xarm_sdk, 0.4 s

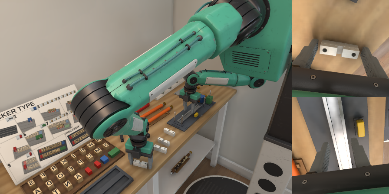R 352 -66 53, 0 -2 -100, -100 1 0, 39. L 318 386 15, 0 0 -100, -92 -39 0, 78. Base. Camera -131 801 694, 60 -63 -49, -74 -67 -5
right.set_servo_cartesian([352.3, -66.3, 53.1, 180.0, -1.0, -90.3])
right.set_gripper_position(299)
left.set_servo_cartesian([318.2, 385.7, 15.5, -179.9, 0.0, -67.1])
left.set_gripper_position(605)
base.move(0.0, 0.0, 0.0)

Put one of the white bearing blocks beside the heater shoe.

right.set_servo_cartesian([352.5, -66.2, 53.1, 180.0, -1.0, -90.4])
left.set_servo_cartesian([318.1, 386.3, 15.4, -179.9, 0.0, -67.1])
left.set_gripper_position(402)
base.move(-0.1, 0.0, 0.0)
